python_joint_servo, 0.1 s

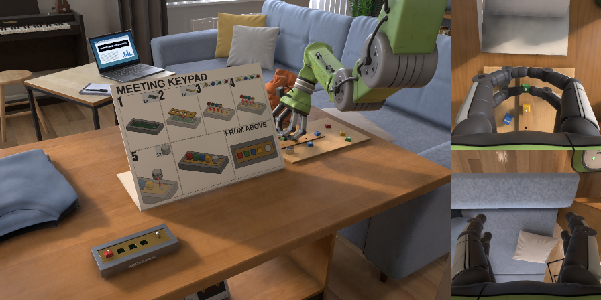R joints 60 66 -10 50 130 134 -20, 388 -734 208, 0 0 -100, 0 100 0, 126, tips 18 -74 147, 18 74 147, -18 74 147, -18 -74 147. L joints -27 6 36 53 105 134 -29, 499 105 43, 1 47 -88, 100 -2 0, 0, tips 18 7 130, 18 -4 130, -18 -13 131, -18 13 131. Torso joints 761. Base. Camera -363 841 574, 75 -48 -46, -53 -85 1
right.servo_j([1.052, 1.147, -0.173, 0.874, 2.272, 2.343, -0.351])
right.gripper.move(0.126)
right.move_thumb(0.018, -0.074, 0.147)
right.move_index(0.018, 0.074, 0.147)
right.move_middle(-0.018, 0.074, 0.147)
right.move_ring(-0.018, -0.074, 0.147)
left.servo_j([-0.465, 0.102, 0.626, 0.923, 1.827, 2.334, -0.504])
left.gripper.move(0.000)
left.move_thumb(0.018, 0.007, 0.130)
left.move_index(0.018, -0.004, 0.130)
left.move_middle(-0.018, -0.013, 0.131)
left.move_ring(-0.018, 0.013, 0.131)
torso.move(0.761)
base.move(0.000, 0.000, 0.000)

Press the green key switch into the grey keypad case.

right.servo_j([1.052, 1.146, -0.173, 0.876, 2.272, 2.344, -0.352])
left.servo_j([-0.504, -0.010, 0.762, 0.959, 1.724, 2.473, -0.595])
left.move_thumb(0.018, 0.005, 0.128)
left.move_index(0.018, 0.000, 0.127)
left.move_middle(-0.018, -0.007, 0.128)
left.move_ring(-0.018, 0.006, 0.128)
